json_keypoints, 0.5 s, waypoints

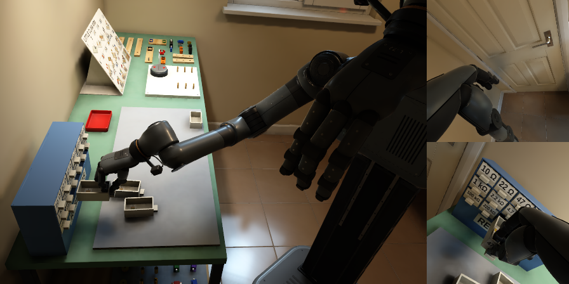R 652 -461 111, 17 -10 -98, 83 -53 20, 0, tips 16 41 123, 24 55 125, 6 54 124, -14 43 56. L 603 60 581, 0 0 -100, -100 0 0, 96, tips 17 13 122, 29 -106 123, 6 -107 125, -18 -107 121. Camera 923 182 812, -57 -55 -61, -75 65 11
{"right": {"points": [631.2, -448.4, 228.8, 643.6, -455.4, 109.2, 660.1, -466.0, 113.2], "thumb": [16.1, 41.4, 122.8], "index": [24.2, 54.6, 124.6], "middle": [5.6, 54.2, 124.1], "ring": [-13.5, 42.6, 56.1]}, "left": {"points": [602.8, 59.9, 701.1, 544.7, 59.8, 581.1, 660.7, 59.8, 581.0], "thumb": [16.9, 12.7, 122.0], "index": [29.1, -106.0, 123.5], "middle": [5.6, -106.9, 124.6], "ring": [-18.0, -107.0, 121.0]}}

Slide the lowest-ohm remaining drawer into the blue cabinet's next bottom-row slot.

{"right": {"points": [643.1, -455.0, 230.9, 652.1, -461.6, 111.0, 668.4, -472.5, 114.5], "thumb": [22.3, 74.8, 104.4], "index": [22.2, 35.6, 115.6], "middle": [5.6, 39.0, 114.5], "ring": [-13.4, 42.6, 56.0]}, "left": {"points": [603.3, 59.6, 700.8, 545.1, 59.6, 580.9, 661.1, 59.6, 580.8]}}
